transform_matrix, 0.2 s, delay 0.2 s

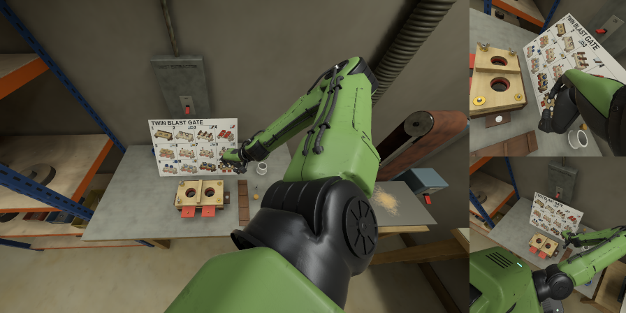R 378 -349 145, 0 2 -100, 100 6 0, 14, tips 17 27 106, 17 68 108, 7 43 74, -10 40 66. Base. Head -49 52. Camera 100 -57 745, 41 -47 -78, -75 -66 0
matrix: -0.056 0.998 -0.001 0.378 0.998 0.056 0.019 -0.349 0.019 0.000 -1.000 0.145; gripper: 0.014; thumb: 0.017 0.027 0.106; index: 0.017 0.068 0.108; middle: 0.007 0.043 0.074; ring: -0.010 0.040 0.066
base: 0.000 0.000 0.000
head: -0.849 0.900

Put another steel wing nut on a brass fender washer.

matrix: -0.140 0.990 -0.011 0.351 0.990 0.140 0.019 -0.375 0.020 -0.008 -1.000 0.109; thumb: 0.017 0.026 0.107
